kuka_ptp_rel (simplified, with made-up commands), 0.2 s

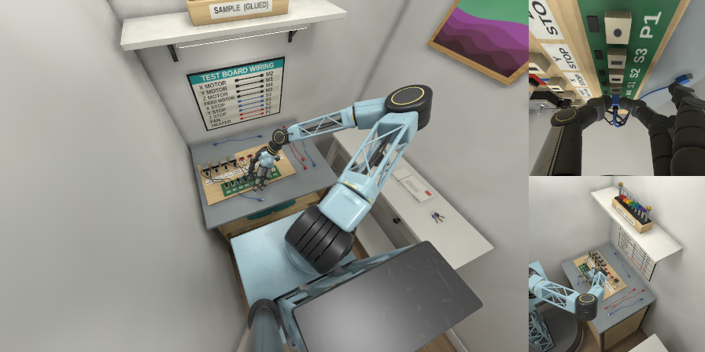R joints 67 72 63 126 131 -33 24, 534 39 71, -2 62 -79, -100 -1 2, 10, tips 0 -20 175, 30 95 177, 0 14 176, -30 107 171. Torso joints 614. Base. Camera 5 178 901, 50 -20 -84, -37 -93 0

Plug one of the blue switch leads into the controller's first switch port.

PTP_REL {A1 -0.19, A2 0.19, A3 -0.40, A4 -0.07, A5 -0.27, A6 0.28, A7 0.00}
GRIP(0.0)
